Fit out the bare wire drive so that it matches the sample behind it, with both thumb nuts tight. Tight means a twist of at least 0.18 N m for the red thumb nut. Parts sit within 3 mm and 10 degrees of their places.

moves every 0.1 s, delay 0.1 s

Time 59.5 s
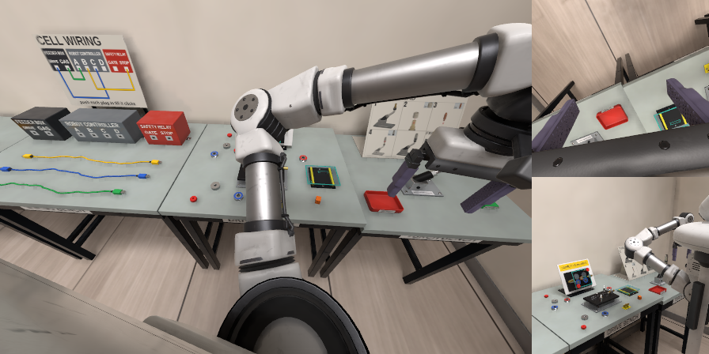C546 R574562299500600499405500531110e498539332

hold
R495504504e490498498
R487509510500499500500e476496495
R474517520500496500500e460504495
R463526530500493500500e443507489
R455532538500491500500e436514486
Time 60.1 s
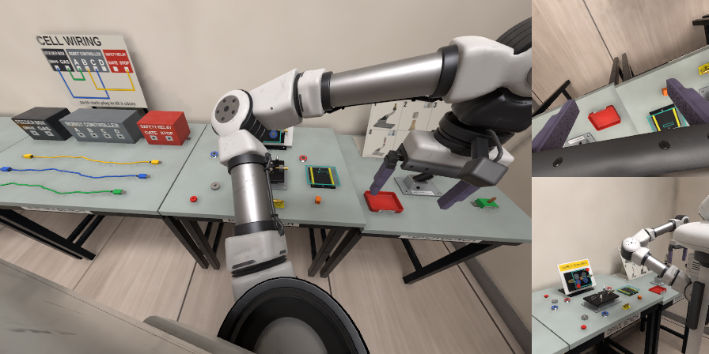C546 R567567305500600499404500528110e489539331

R451532540500490500500e434510477
R451532540500490500500e439513475
R452533540500491500500e445507470
R460528533500493500500e458508475
R471520523e473508483
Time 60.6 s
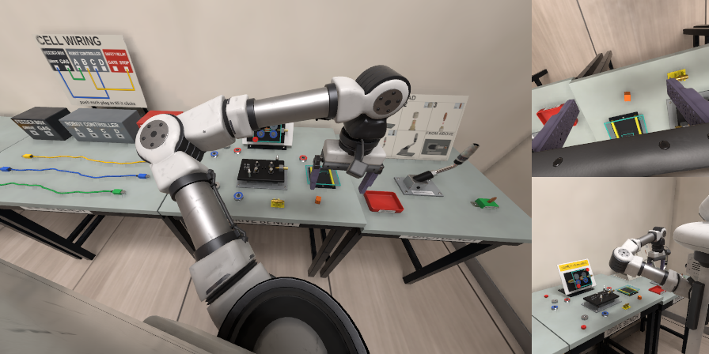C546 R543584326500600499401501512110e457545321

R484511512501498501500
R494505505
R499501501
R500500500500500500500
R500500500500500500460
R496503502500500500460
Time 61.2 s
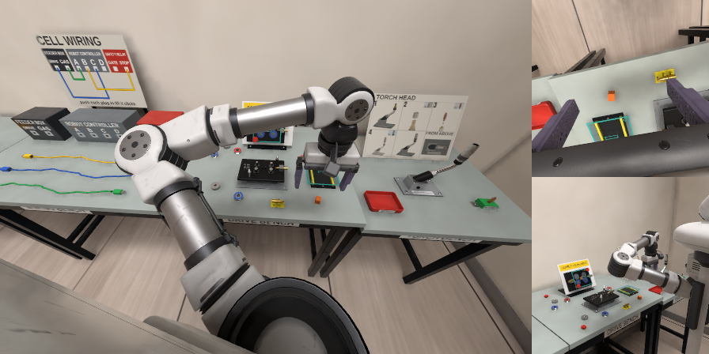C546 R537588330500600500400500509110e449547316

R490508504500500500460
R479516509500500500462
R468524515e474510479
R460530519e470506471
R457534519e470513471
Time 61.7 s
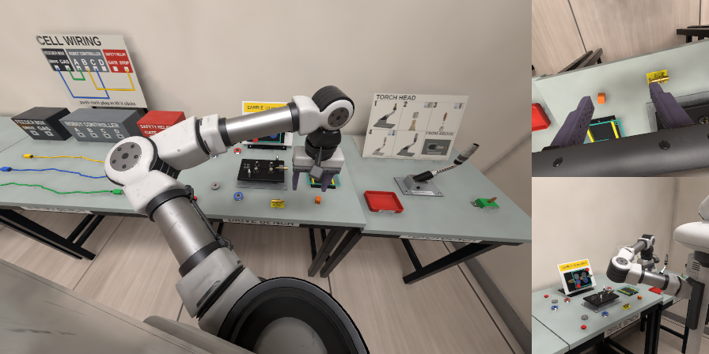C546 R530594334500600500400500509070e443552312

R458535518e474522475
R460533517
R468526514
R478518510
R488510506
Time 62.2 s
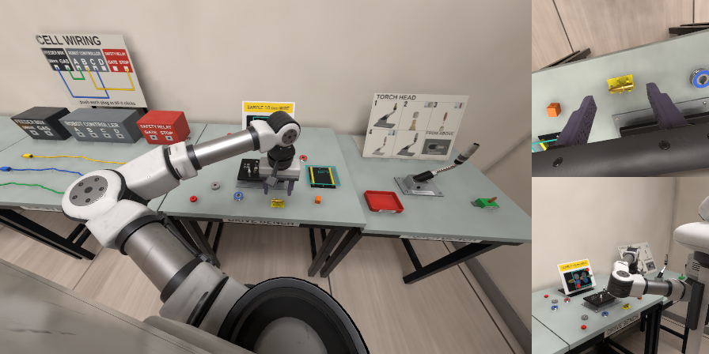C546 R510610343500600499400500509063e430560300

R496504503500500500500
hold
R500500500
hold
R503505502
